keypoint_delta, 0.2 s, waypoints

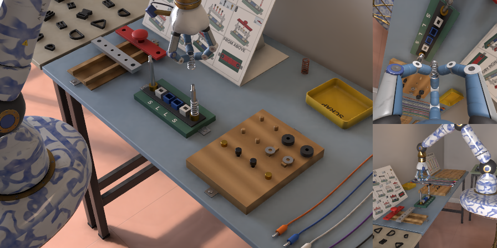R -25 826 1137, 1 100 0, 76 -1 65, 13, tips 0 -16 131, 12 7 131, -12 7 131. Base. Camera 988, -3 67 74, 100 5 0

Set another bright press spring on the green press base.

R456489528509500509488501492t500505496i491495494m510495493 B500500500
